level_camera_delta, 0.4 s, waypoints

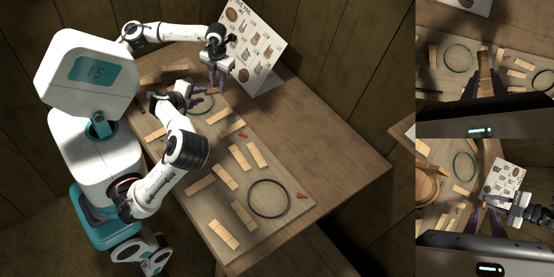R -20 1000 862, 48 58 66, 29 -81 50, 30. L 44 1074 963, 5 100 -3, 81 -6 -58, 32. Base. Camera 1299, 0 83 56, 100 0 0

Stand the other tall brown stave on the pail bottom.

R500500500500500500500 L507497499501496500469
